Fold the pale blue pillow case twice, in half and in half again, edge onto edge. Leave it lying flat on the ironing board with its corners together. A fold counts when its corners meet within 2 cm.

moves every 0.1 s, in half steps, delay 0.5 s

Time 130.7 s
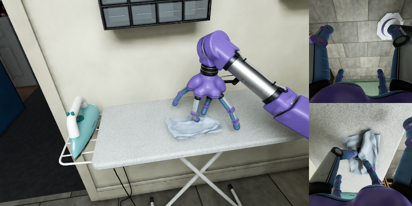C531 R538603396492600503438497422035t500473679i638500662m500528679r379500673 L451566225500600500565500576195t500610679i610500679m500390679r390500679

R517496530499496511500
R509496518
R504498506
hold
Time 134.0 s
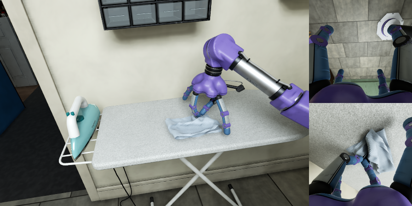C531 R541608404485599503412488454000t500498673i638500662m500515678r379500673 L451566225500600500565500576195t500610679i610500679m500390679r390500679

Rm500484491
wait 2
R504496502
R506492505
R510490507
R511492510m500486491
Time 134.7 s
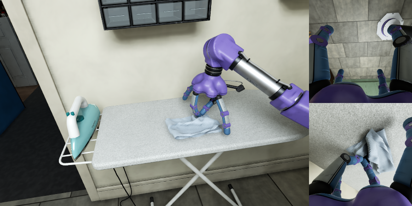C531 R541608404485599503412488455000t500498674i638500662m500510677r379500673 L451566225500600500565500576195t500610679i610500679m500390679r390500679

R513494511
R511498510
hold
R500500500
hold
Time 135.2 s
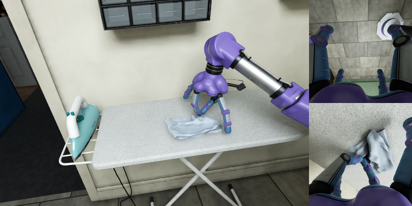C531 R542606405485599503412488455000t500497674i638500662m500511677r379500673 L451566225500600500565500576195t500610679i610500679m500390679r390500679

R500500500
hold
R503500504
R506500505
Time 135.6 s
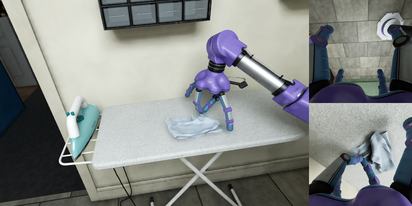C531 R544606407485599503412488455000t500497674i638500662m500511677r379500673 L451566225500600500565500576195t500610679i610500679m500390679r390500679

R509500509
R511502510
R511504510
R510504507
R506504505
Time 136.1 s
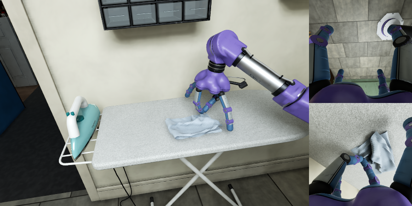C531 R544606407485599503412488454000t500497674i638500662m500511677r379500673 L451566225500600500565500576195t500610679i610500679m500390679r390500679

hold
hold
hold
R500490500
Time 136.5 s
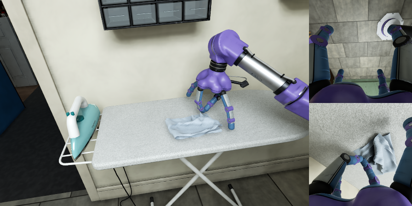C531 R546606409485599503412488455000t500497674i638500662m500511677r379500673 L451566225500600500565500576195t500610679i610500679m500390679r390500679

R498482499500502500500
R494480495502508496500
R487482489503514490500
R485482486502518487500
R486484489502518487500
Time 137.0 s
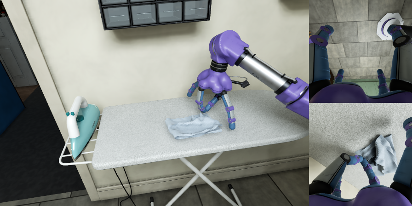C531 R547606409485599503412488455000t500497674i638500662m500511677r379500673 L451566225500600500565500576195t500610679i610500679m500390679r390500679

R490490493502512492500
hold
hold
hold
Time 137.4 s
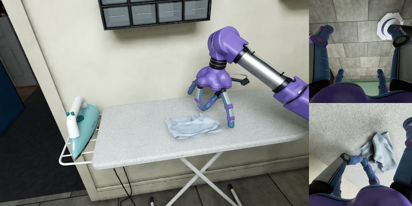C531 R545602408490599505408492461000t500497674i638500662m500511677r379500673 L451566225500600500565500576195t500610679i610500679m500390679r390500679

Rt500488505i488500509m500508501
Ri482500511
Ri482500510m500512503
Ri482500509m500515505
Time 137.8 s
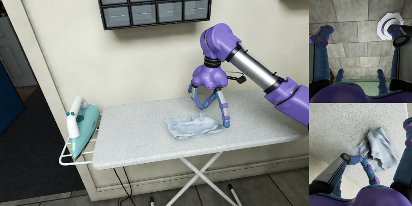C531 R544600407495600507405497468000t500497674i638500662m500511677r379500673 L451566225500600500565500576195t500610679i610500679m500390679r390500679

Ri481500508m500515505
Ri481500507m500515504
Ri481500506m500514503
Ri480500505m500514502
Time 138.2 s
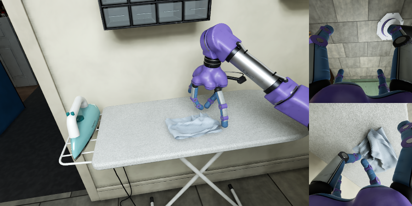C531 R544600407495600507406497467012t500486679i623500671m500518678r379500673 L451566225500600500565500576195t500610679i610500679m500390679r390500679

Ri480500504m500514502
Ri480500503m500514502
Ri481500502m500514501
Ri485500500m500513500
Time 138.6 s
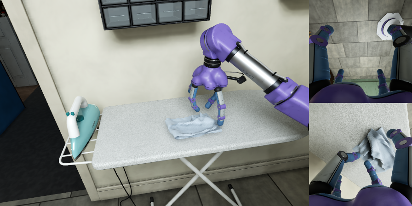C531 R544601407495600507406497467031t500485679i602500679m500535683r379500673 L451566225500600500565500576195t500610679i610500679m500390679r390500679

Ri489500499m500513500
Ri492500499m500513500
R498504499499500497500i493500498m500514499
R498506499497500496500i493500498m500513499
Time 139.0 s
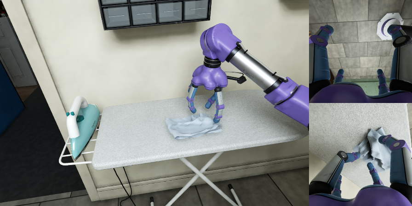C531 R544601407495600507406497467047t500485679i579500684m500552686r379500673 L451566225500600500565500576195t500610679i610500679m500390679r390500679

R498506499495500496500i494500498m500512498
R497504501495500496500i494500498m500513498
R497504501497500496500i495500498m500512497
R498510499497500496500m500513497
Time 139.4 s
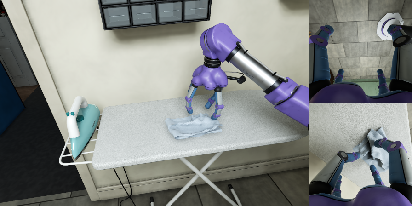C531 R544601407495600506406498467062t500485679i566500683m500567686r379500673 L451566225500600500565500576195t500610679i610500679m500390679r390500679

R498514499m500513497
R497514501m500512497
hold
Rm500504498
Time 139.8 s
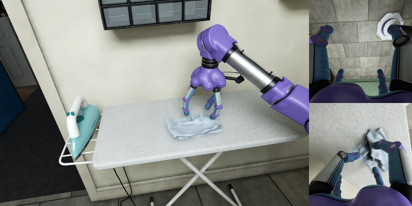C531 R543602407498600503405499467077t500485679i559500680m500582683r379500673 L451566225500600500565500576195t500610679i610500679m500390679r390500679

hold
hold
R500512500498500499500
R500524500494500499500
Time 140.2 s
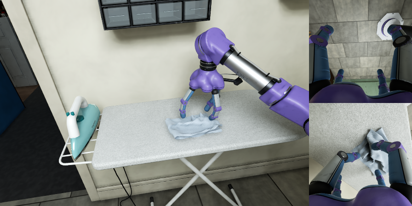C531 R543604407499600502405500467091t500485679i557500679m500596680r379500673 L451566225500600500565500576195t500610679i610500679m500390679r390500679

R498528499492500498500
R500524500492500498500
R500518500
R499512502
R500508500
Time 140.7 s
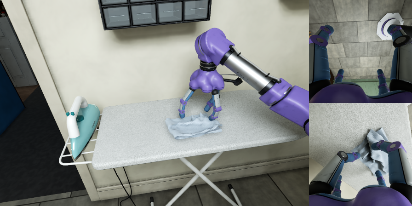C531 R543605407499600502405500467092t500485679i557500679m500597679r379500673 L451566225500600500565500576195t500610679i610500679m500390679r390500679

R500506500
hold
hold
hold
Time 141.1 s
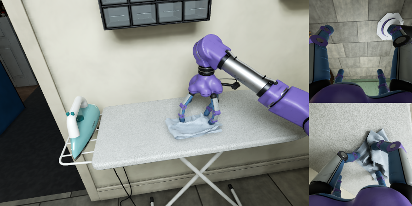C531 R543610406500600497405499467092t500485679i557500679m500597679r379500673 L451566225500600500565500576195t500610679i610500679m500390679r390500679

R500502500501500498500
R500502500500500496500
R498502499500500496500
hold
